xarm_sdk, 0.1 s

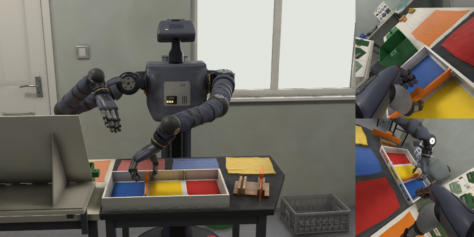R 361 -283 203, 0 0 -100, 87 50 0, 96, tips 15 -12 123, 21 106 124, 4 106 125, -13 107 122, -28 104 102. L 601 -141 72, 0 4 -100, 11 99 4, 41, tips 15 -19 125, 21 -75 125, 4 -75 125, -12 -76 121, -27 -78 109. Base. Camera 2064 -85 661, -97 4 -25, 5 100 -1
right.set_servo_cartesian([361.2, -283.3, 202.6, 179.9, 0.1, 120.1])
right.set_gripper_position(850)
right.move_thumb(15.0, -12.0, 123.1)
right.move_index(21.1, 105.7, 124.2)
right.move_middle(4.0, 106.3, 125.3)
right.move_ring(-12.5, 106.8, 121.6)
right.move_little(-28.2, 104.4, 102.2)
left.set_servo_cartesian([601.1, -141.0, 72.3, 177.8, -0.4, 173.8])
left.set_gripper_position(366)
left.move_thumb(14.7, -18.9, 124.6)
left.move_index(21.0, -75.3, 125.2)
left.move_middle(4.0, -75.1, 125.4)
left.move_ring(-12.2, -75.8, 121.3)
left.move_little(-27.3, -77.7, 108.8)
base.move(0.0, 0.0, 0.0)

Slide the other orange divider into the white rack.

right.set_servo_cartesian([361.1, -283.1, 202.7, 179.9, 0.1, 120.1])
right.move_thumb(14.9, -11.9, 123.1)
right.move_index(21.1, 105.6, 124.3)
right.move_middle(3.9, 106.2, 125.3)
right.move_ring(-12.6, 106.7, 121.6)
right.move_little(-28.2, 104.3, 102.2)
left.set_servo_cartesian([601.3, -140.2, 77.1, 177.8, -0.4, 173.8])
left.set_gripper_position(368)
left.move_thumb(14.9, -18.6, 124.7)
left.move_index(21.0, -75.9, 125.2)
left.move_middle(3.9, -75.1, 125.3)
left.move_ring(-12.2, -76.4, 121.3)
left.move_little(-27.2, -77.9, 108.8)
